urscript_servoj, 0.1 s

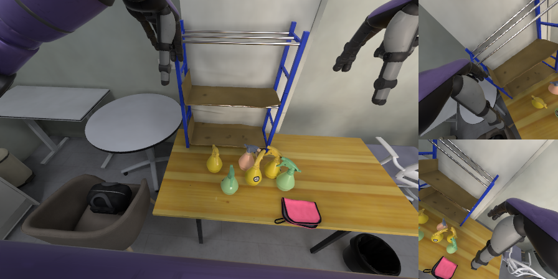R joints 83 54 -41 122 -107 111 -126, 641 -390 1366, 0 0 -100, 100 0 0, 168, tips 26 -19 216, 41 182 218, 11 183 219, -17 69 119, -37 67 107. L joints 93 33 -60 109 64 -107 64, 741 189 1345, 0 0 -100, -100 0 0, 168, tips 26 18 216, 37 -182 218, 7 -183 219, -22 -184 213, -49 -181 180. Torso joints 555. Camera 122 6 1595, 71 6 -70, 8 -100 0
servoj([1.4525, 0.9499, -0.7107, 2.1379, -1.8634, 1.9336, -2.2017]) # right
rq_move(0) # right
set_thumb([0.026, -0.019, 0.216]) # right
set_index([0.041, 0.182, 0.218]) # right
set_middle([0.011, 0.183, 0.219]) # right
set_ring([-0.017, 0.069, 0.119]) # right
set_little([-0.037, 0.067, 0.107]) # right
servoj([1.6152, 0.5792, -1.0398, 1.9042, 1.1105, -1.8607, 1.1143]) # left
rq_move(0) # left
set_thumb([0.026, 0.018, 0.216]) # left
set_index([0.037, -0.182, 0.218]) # left
set_middle([0.007, -0.183, 0.219]) # left
set_ring([-0.022, -0.184, 0.213]) # left
set_little([-0.049, -0.181, 0.180]) # left
set_torso([0.555])

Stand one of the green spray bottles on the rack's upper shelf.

servoj([1.4458, 0.9511, -0.7070, 2.1399, -1.8599, 1.9281, -2.1900]) # right
set_thumb([0.026, -0.018, 0.216]) # right
set_index([0.040, 0.182, 0.218]) # right
set_ring([-0.017, 0.069, 0.117]) # right
set_little([-0.037, 0.068, 0.105]) # right
